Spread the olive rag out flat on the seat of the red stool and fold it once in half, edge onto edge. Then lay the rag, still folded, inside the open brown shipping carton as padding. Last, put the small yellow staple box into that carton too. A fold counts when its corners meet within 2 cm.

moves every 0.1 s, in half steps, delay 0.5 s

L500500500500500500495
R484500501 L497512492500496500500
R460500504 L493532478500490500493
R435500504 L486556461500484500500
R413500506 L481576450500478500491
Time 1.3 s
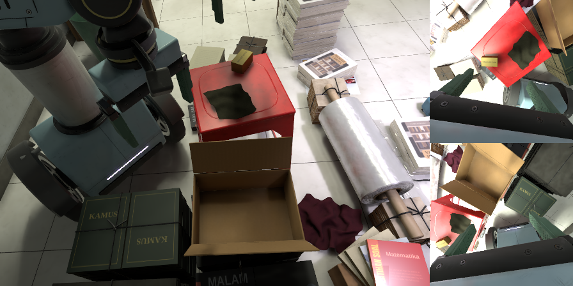C555 R473577321500600501430501429110e403506300 L509582407500600501431501428110e489534478

R400500506 L481584442498476499500
R396500509 L481586442498474499493
R413500506 L481586442500474500500
R435500504 L481586442500474500496
R461500502 L483572450498478499500
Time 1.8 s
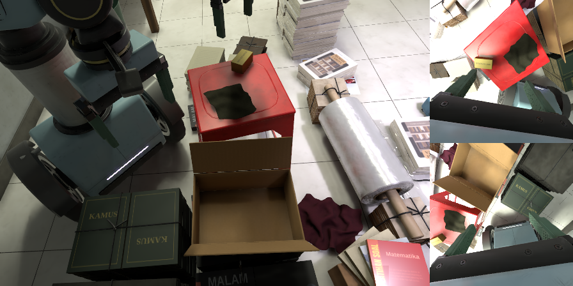C555 R460577322501600500430501428110e394502291 L506594400500600501439500421089e488545471

L486552466498486499500
R497500501 L494530481498492499500
L497512492
hold
hold
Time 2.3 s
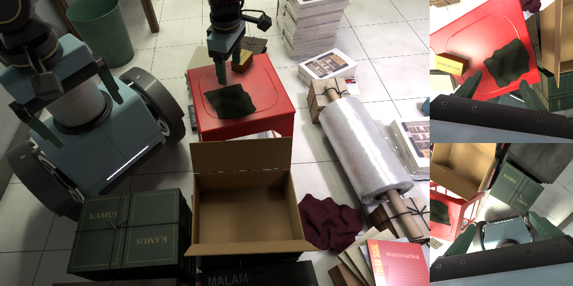C555 R439577323501600500430501428110e381499282 L501617385500600500460500409078e483562457

hold
R500504500 L500502500
R500512500e502508501 L500510500e501510498
R500516500e501512503 L500516500e501518498
R500510500 L500512500
hold
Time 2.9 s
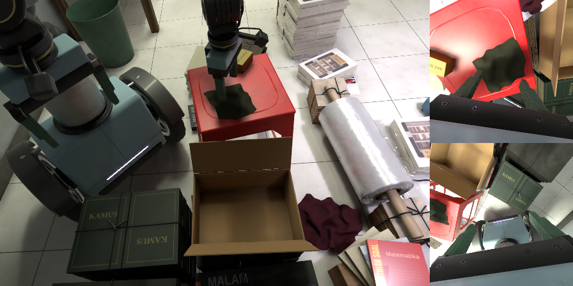C555 R439577323500600500430500429110e381499282 L500621382500600500463500407078e482564454

hold
L500500500
hold
L500502500
L500518500
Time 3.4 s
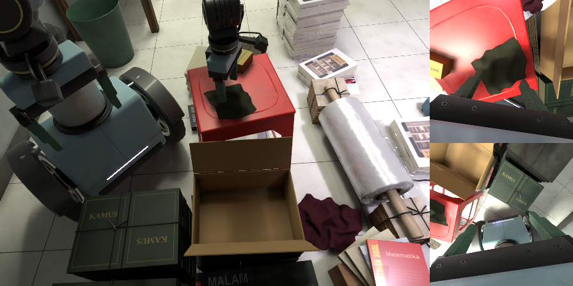C555 R439579323500600500430500428110e381501282 L500623382500600500463500407078e482566454

L502538501502502501500
L503548499
L503548499500502500500
L500532500
L500512500
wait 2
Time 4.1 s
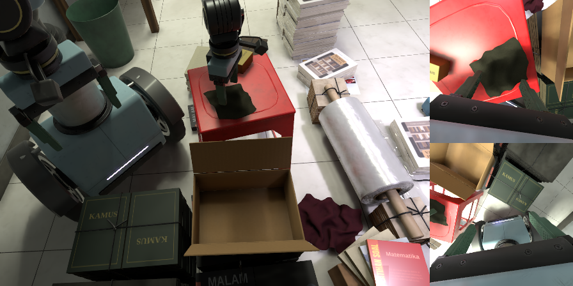C555 R439580323500600500430500428110e381501282 L500628382500600500462500407078e481568453

L500500500
L500504500
L500506500
L500508500
L500508500
L500506500
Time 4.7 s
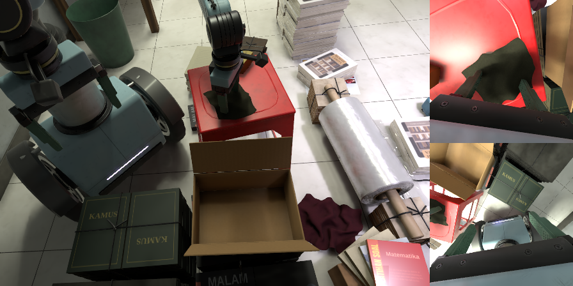C555 R439580323500600500430500429110e381501282 L501634382500600500461500408078e480569453

L500508500500500500508
L499508502
L500506504500500500512
L499506506
L499508506500500500508
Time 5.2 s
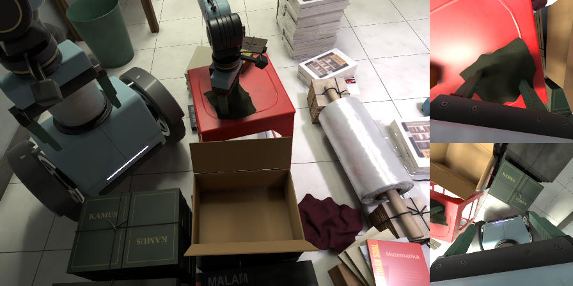C555 R439580323500600500430500429110e381501282 L501635382500600500461500408078e479570452

hold
L497508505499500502508
L499506506
hold
L498506504
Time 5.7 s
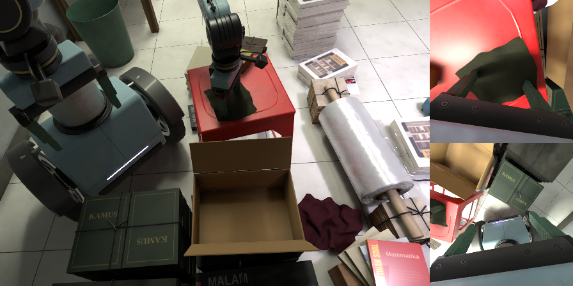C555 R439580323500600500430500428110e381501282 L501635383501600500461501408102e479570453

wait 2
L498486504500494500500
L498470504500486500494
L499472502499462502500
L499488502499438502490
L500496500499428502500
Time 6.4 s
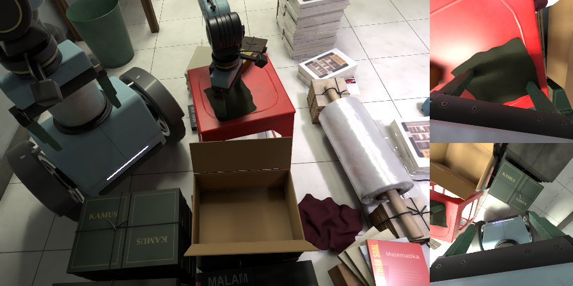C555 R439580323500600500430500428110e381501282 L501635383501600500461500408110e479570453

L500496500500426500494
L501496503502426501500
L502496501500426500494
L501500503500426500500
L499500502500426500496
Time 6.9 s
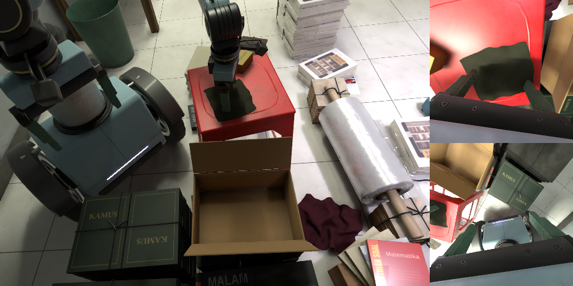C555 R439580323500600500430500428110e381501282 L501631384500600500495500400099e477571454

L500502500500430500500
L500504500500438500500e482516491
L501520503500460500500
L502532501
L500524500500498500500
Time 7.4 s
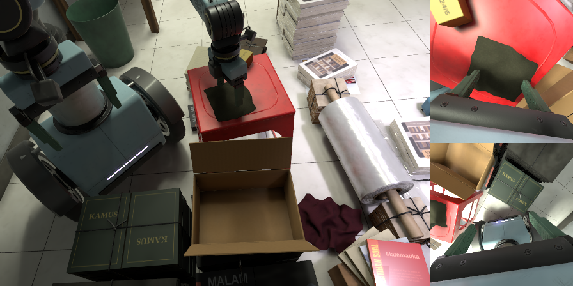C555 R439580323500600500430500428110e381501282 L501630384500600500561500421083e471577452

hold
hold
hold
L500502500
L500504500
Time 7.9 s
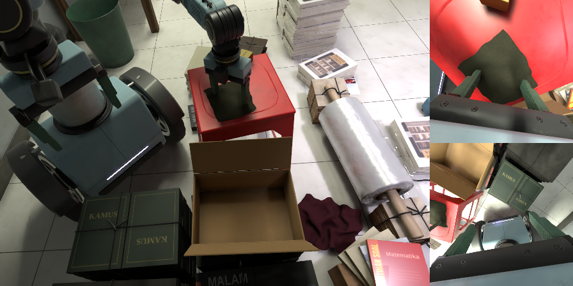C555 R439580323500600500430500428110e381501282 L501634385500600500586500449083e468580451

L500506500
L500508500
L500506500500500500506
L501506503
L501506503500500500507
L500506504
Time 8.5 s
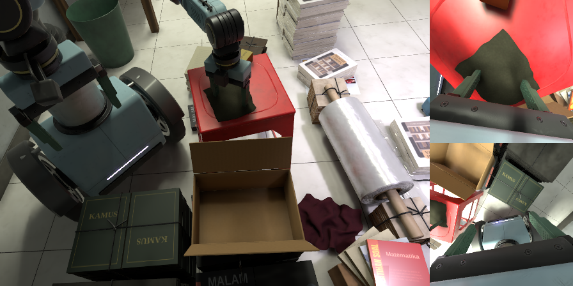C555 R439580323500600500430500429110e381501282 L501635384500600500586500449083e467580451

L500506504500500500508
hold
L500506504500500500507
L502506505
hold
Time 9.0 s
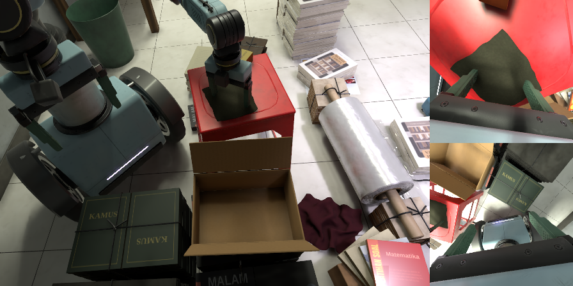C555 R439580323500600500430500429110e381501282 L501635385500600500586500449096e467580451

L500506504
hold
hold
L500484500500502500497
L503466495500506500490
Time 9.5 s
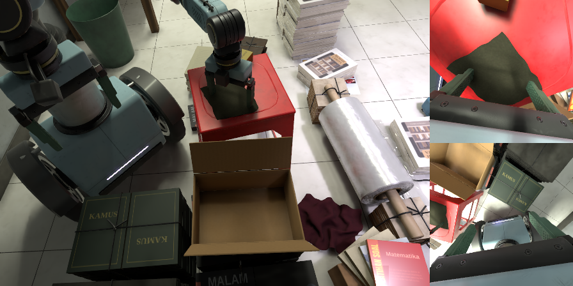C555 R439580323500600500430500428110e381501282 L501635385499600500586500449110e467580451

L508464481501524498490
L508474472501546498463
L509482466500554500500
L511486463500556500460
L511486463500556500471
L510488464500552500476
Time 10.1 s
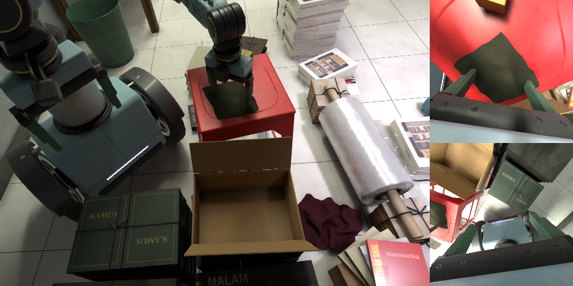C555 R439580323500600500430500428110e381501282 L502630383500600500582500442098e469579450

L508490472500540500500
L506492480500528500500
L503496490500514500500
hold
hold
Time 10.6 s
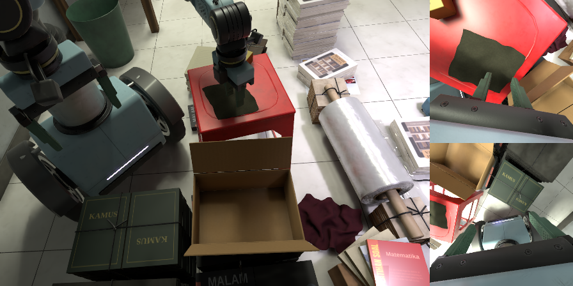C555 R439580323500600500430500428110e381501282 L504626374500600501542501409031e477574442

hold
L499520497498502499500
L500540496
L499546493500504500500
L499540493500504500500
L500524496
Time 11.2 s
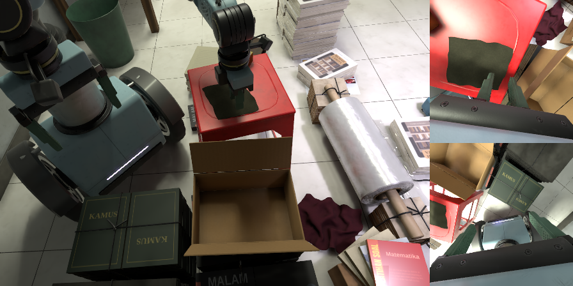C555 R439580323500600500430500428110e381501282 L505625371500600501530501405031e478573440

hold
hold
hold
L500502500
L500504500
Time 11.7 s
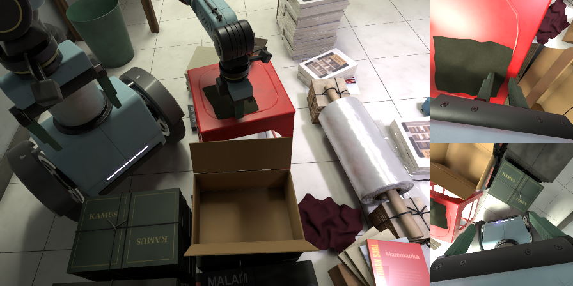C555 R439580323500600500430500428110e381501282 L505635370500600500527500404031e476575438

L500506500
L500508500
L500508500
hold
hold
L499508502500500500469
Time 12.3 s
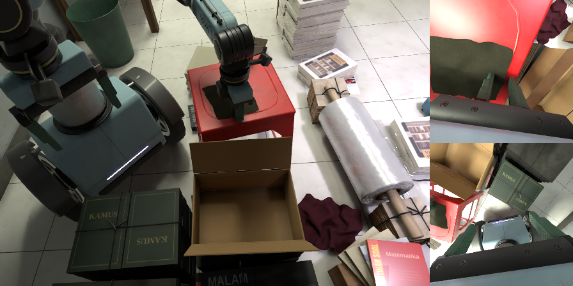C555 R439580323500600500430500428110e381501282 L505635370500600500527500404031e476575438

hold
hold
hold
hold
hold
hold
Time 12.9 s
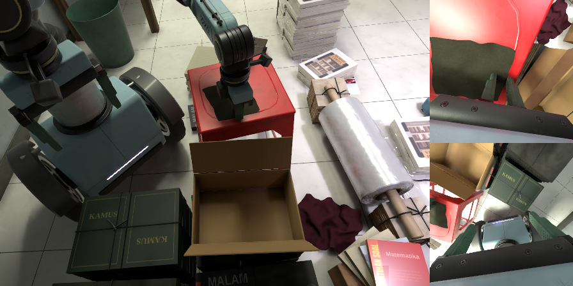C555 R439580323500600500430500428110e381501282 L505635370500600500527500404009e476575438

hold
L493490505491500500500
L491466509480500496500
R502500501 L494446520471500494500
L490438531468500492500
L487446545464500490500
L483456554462500491500
L481474562462500491500
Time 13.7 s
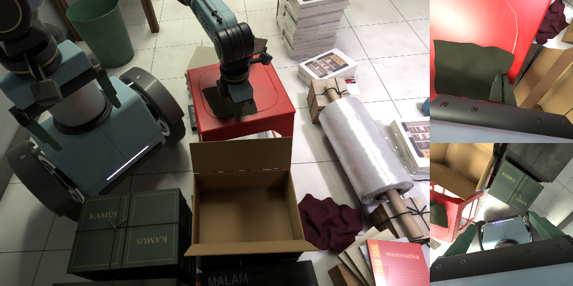C555 R439580323500600500430500428110e381501282 L505633370501600496527495404002e475575443

L480492564463500492500
L480514564474502493500
L484530560485500494500
L489540546
L492540532
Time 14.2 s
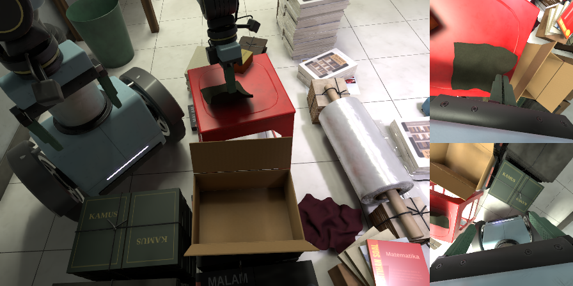C555 R439580323500600500430500428110e381501282 L502619381509593464526463411002e468569474

L494526515
L497510505
hold
hold
hold
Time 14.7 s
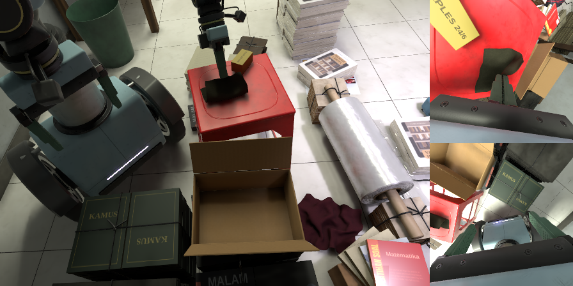C555 R439580323500600500430500428110e381501282 L497625396513585449523447418002e458563490

hold
L499510497498504504500
L499522497499508506500
L498526499499510506500
L497520501497508505500
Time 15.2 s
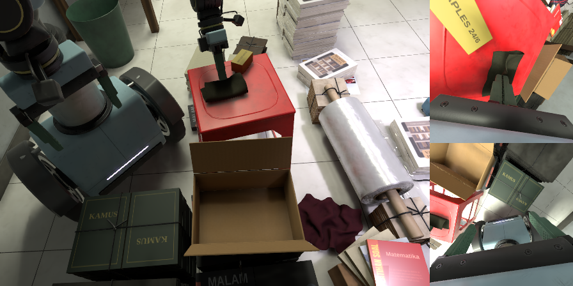C555 R439580323500600500430500428110e381501282 L497627398513585449523448418002e458563490

L499508502498504504500e511492501
L499500506499502502514
L498494508
L497488510500500500518
L499472515
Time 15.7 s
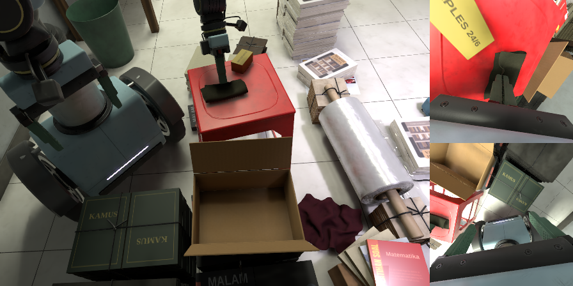C555 R439580323500600500430500428110e381501282 L496632397507585448521448417002e460563489

L499458520501504498510
L497466510508528493500
L496484495516554486510
L498494483518566482500
L498498478518568482510
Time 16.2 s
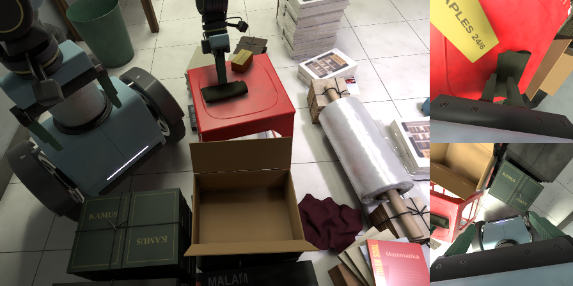C555 R439580323500600500430500428110e381501282 L496630399505585447520448417022e461558492

L500500478521568482500
L500500478521568482510
L503500477520568483500
L505500478520568483511
L505498478518568482500
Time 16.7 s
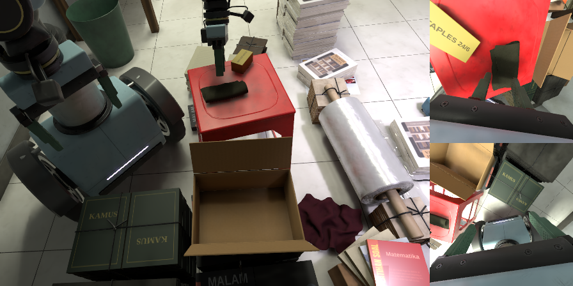C555 R439580323500600500430500428110e381501282 L495624399496590457480457412049e473552487

L503498477519568481509
L505498478519566481500
L507498479517562484504
L506498485514548487500
L503500490509532491500
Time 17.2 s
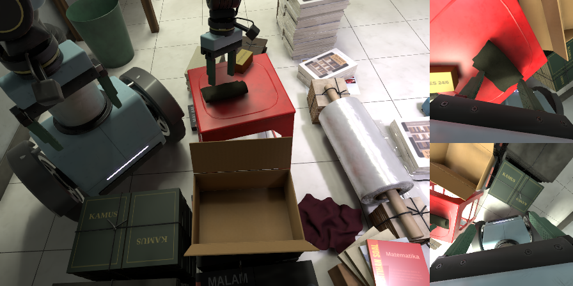C555 R439580323500600500430500428110e381501282 L496624393491598481424480438073e481558472

L501500494
L502500496503504499500
L500500500
hold
L499500502498496499495
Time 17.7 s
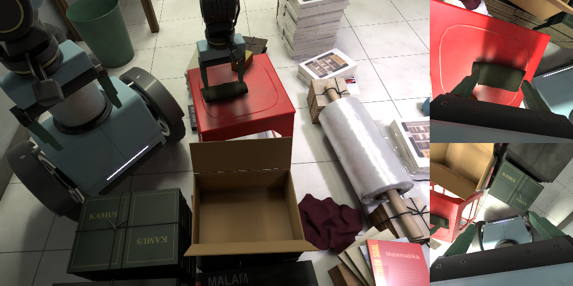C555 R439580323500600500430500428110e381501282 L497624388500600499401499485086e485561461

L498502504498484499500
L499502506499468502491
L499504506499448502500
L500504509500432500491
L498506512502428501500
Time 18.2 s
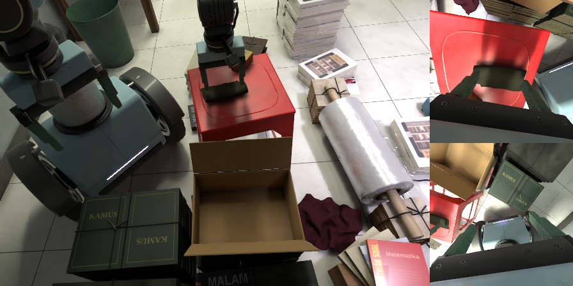C555 R439580323500600500430500428110e381501282 L498624387500600501401501489086e485561460

L498506512500426500491
L499506511500426500500
L499504511500426500491
L499506511500426500500
L499506511499426502491
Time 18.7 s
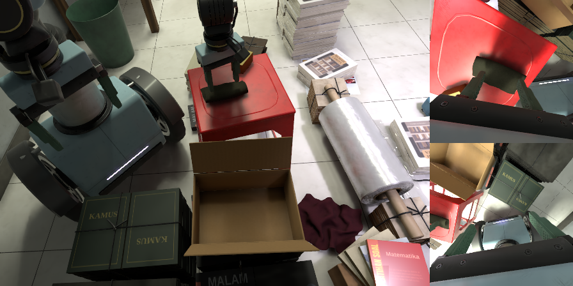C555 R439580323500600500430500428110e381501282 L497624389500600500415500447064e482563462

L499506511499428502500
L499508511502430501495
L498514508500440500500
L500520509500456500500
L500530504500476500500
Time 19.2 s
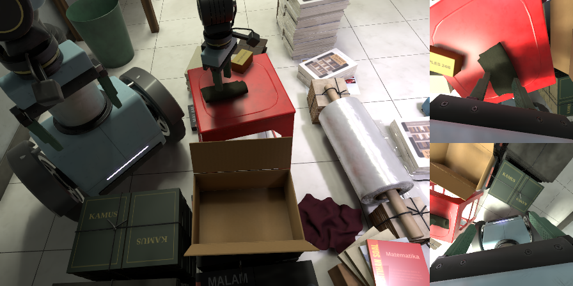C555 R439580323500600500430500428110e381501282 L497626392500600500469500405039e477568464

L499538502
L500526500
L500510500500502500468
hold
L500500500500500500500
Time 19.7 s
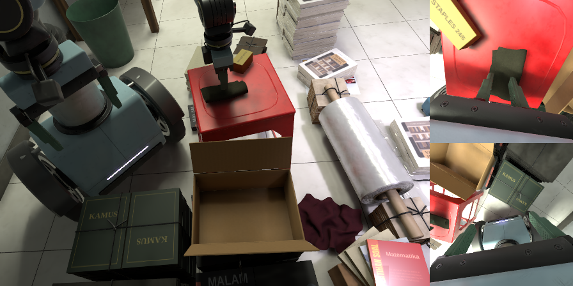C555 R439580323500600500430500429110e381501282 L497630395500600500522500402032e471573464

hold
L500500500
hold
hold
hold
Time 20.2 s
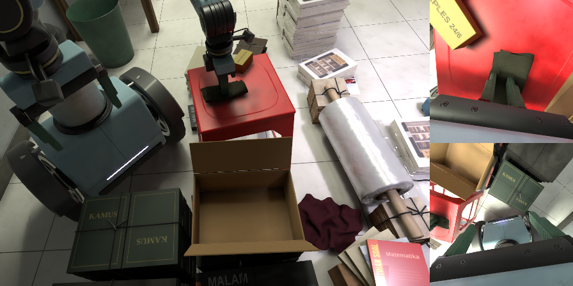C555 R439580323500600500430500428110e381501282 L497635395499600500523500403008e470573464

L494490508484500496500
L485482515468500492500
L484492518464500490500
L486506513468500492500
L494508508480500496500
L498502504
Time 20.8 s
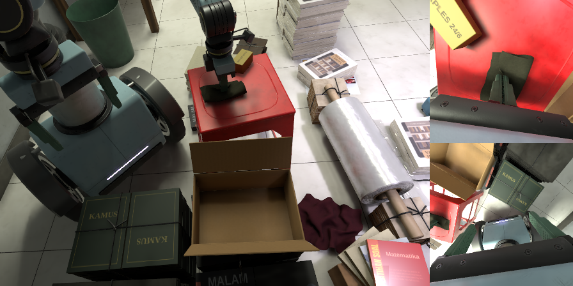C555 R439580323500600500430500428110e381501282 L496634395501600496523496403002e469573467

L500500500
hold
hold
L504500502500504500500
L505500503499510502500
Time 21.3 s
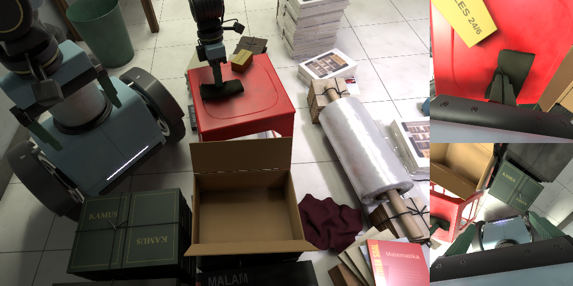C555 R439580323500600500430500429110e381501282 L493633398506596474522473406002e463568481

L503498506
L500496509500504500514
L499494511
L498488508500500500517
L497472510
L497458510500504500510
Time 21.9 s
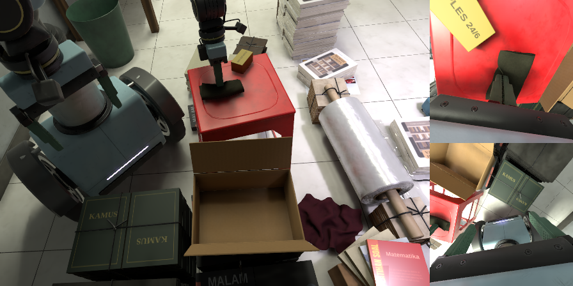C555 R439580323500600500430500428110e381501282 L494633399504596473518473405002e464567482

L499464502504526497500
L499478493507548495511
L501490485509562491500
L500496482511566492510
L501498480511566492500
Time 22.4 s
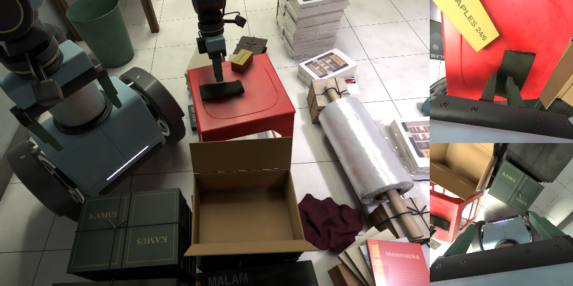C555 R439580323500600500430500428110e381501282 L494628401504596473517473405028e465564484

L502500479511568492510
L500500478511568492500
L501498480509568491511
L503498481509566491500
L504500480511566492509
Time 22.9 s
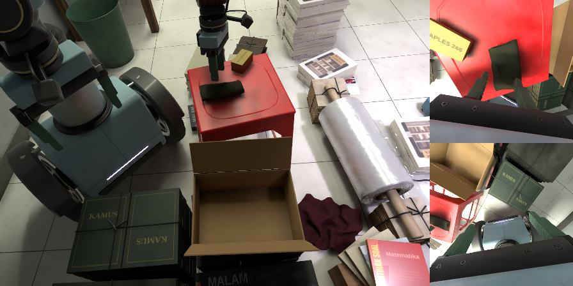C555 R439580323500600500430500428110e381501282 L494624398498598482462482409052e475559479

L504500480511566492500
L503498481509562491504
L503498486508546493500
L502500492505528496500
L500500496501514498500
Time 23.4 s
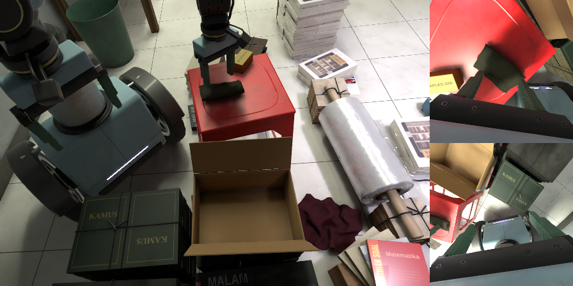C555 R439580323500600500430500429110e381501282 L494624392497600494414494449082e481561468

hold
hold
hold
L505518491
L508536484
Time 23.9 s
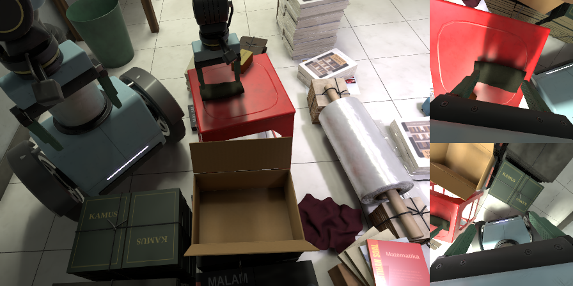C555 R439580323500600500430500428110e381501282 L495624389501600500401501484086e483561462

L505538491502502501500
L500528500500504500500
L496522507500504500500
L494520508500504500500
L497514505
L498506504
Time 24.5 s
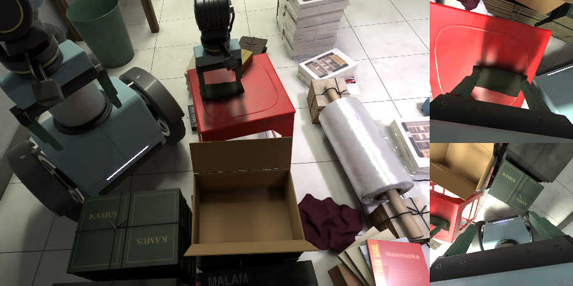C555 R439580323500600500430500428110e381501282 L496629387500600500401500484086e482564459

hold
hold
L499480502500496500497
L495464504500488500490
L489472508500466500500
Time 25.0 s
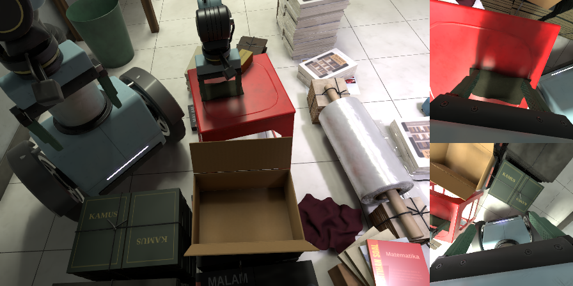C555 R439580323500600500430500428110e381501282 L495634388500600500401500487086e481565460

L485488510499442502492
L483498511499430502500
L480500512499428502491
L481502515499428502500
L481502515499428502492
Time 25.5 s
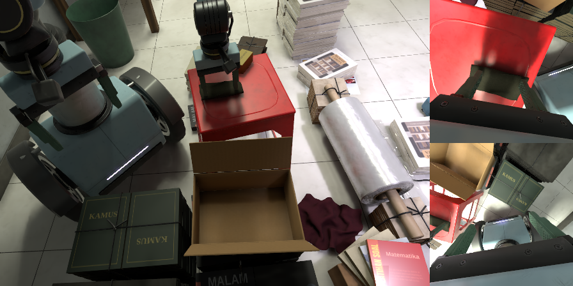C555 R439580323500600500430500428110e381501282 L494629389500600500403500475076e481564462

L481500515499430502500
L482500513500430500491
L482502513499428502500
L482502513499430502494
L485504512499436502500
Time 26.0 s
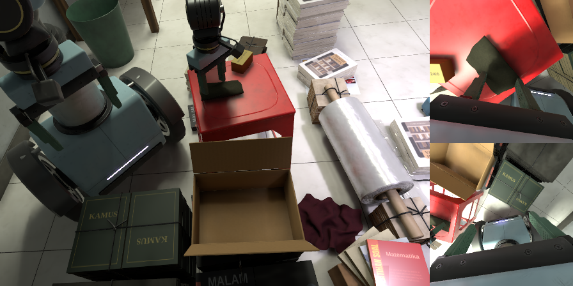C555 R439580323500600500430500428110e381501282 L489628393500600499435499424053e477567466

L485510510500444500500
L492524507500466500500
L496534503
L500524500
L498508499
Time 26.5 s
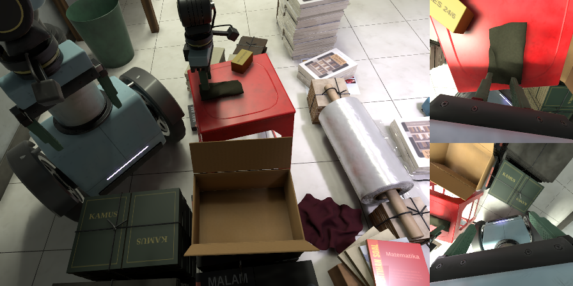C555 R439580323500600500430500428110e381501282 L484629397500600498501498400036e467572470

hold
L500500500
hold
L500502500
L500504500
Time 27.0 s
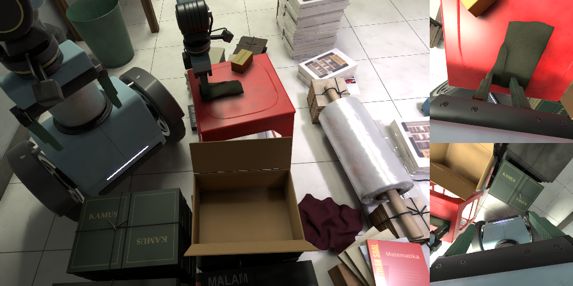C555 R439580323500600500430500428110e381501282 L483634398500600498516498401036e464575471

L500506500
L500506500
L500506500
L500506500500500500496
L500506504
L499506506500500500495
L498506508
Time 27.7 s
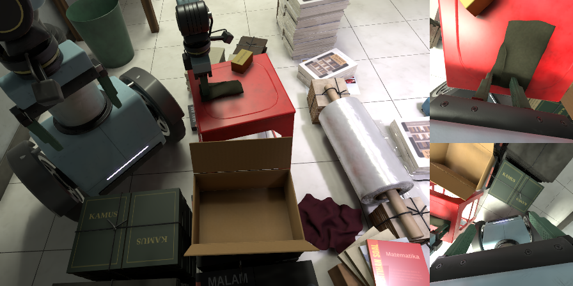C555 R439580323500600500430500428110e381501282 L483635397500600498516498401036e463575471

L498506508500500500496
L498506508
L498506508502500501497
L498506508
L499506506500500500495
